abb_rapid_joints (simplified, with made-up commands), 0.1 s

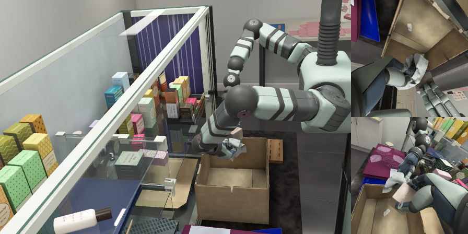R joints 118 36 55 124 20 -6 -49, 381 -1 364, -31 23 -92, 57 82 1, 49, tips 14 7 104, 18 69 106, 3 69 105, -10 69 102. L joints 117 28 21 102 -16 -52 93, 398 56 335, -26 -97 -4, 38 -14 91, 0, tips 7 -40 102, 18 -38 104, 3 -47 109, -10 -38 103. Torso joints 821. Base. Camera 269 1230 1093, 24 -85 -46, -97 -21 -11
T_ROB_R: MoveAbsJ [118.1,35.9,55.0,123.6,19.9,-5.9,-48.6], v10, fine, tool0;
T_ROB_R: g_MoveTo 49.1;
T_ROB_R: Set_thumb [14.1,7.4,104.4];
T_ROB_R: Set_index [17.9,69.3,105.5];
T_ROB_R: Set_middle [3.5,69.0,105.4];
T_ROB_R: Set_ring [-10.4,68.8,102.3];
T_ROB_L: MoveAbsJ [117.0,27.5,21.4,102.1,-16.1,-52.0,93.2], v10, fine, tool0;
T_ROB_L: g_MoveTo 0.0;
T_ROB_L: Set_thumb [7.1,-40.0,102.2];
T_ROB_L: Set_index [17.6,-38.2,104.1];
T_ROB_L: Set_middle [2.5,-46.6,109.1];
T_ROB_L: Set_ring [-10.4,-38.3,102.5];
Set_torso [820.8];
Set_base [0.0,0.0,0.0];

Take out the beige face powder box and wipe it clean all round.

T_ROB_R: MoveAbsJ [119.4,34.7,55.0,124.7,18.4,-7.1,-61.4], v100, fine, tool0;
T_ROB_R: g_MoveTo 34.2;
T_ROB_R: Set_thumb [16.0,41.6,96.3];
T_ROB_R: Set_index [17.4,48.9,102.1];
T_ROB_R: Set_middle [4.0,58.1,102.9];
T_ROB_R: Set_ring [-9.9,65.3,101.6];
T_ROB_L: MoveAbsJ [117.3,25.4,20.5,100.1,-17.6,-54.5,87.3], v100, fine, tool0;
T_ROB_L: Set_thumb [16.0,-64.2,88.7];
T_ROB_L: Set_index [15.3,-23.6,96.3];
T_ROB_L: Set_middle [4.5,-29.1,99.5];
T_ROB_L: Set_ring [-10.4,-38.4,102.4];
Set_torso [822.1];
Set_base [0.0,0.1,0.0];
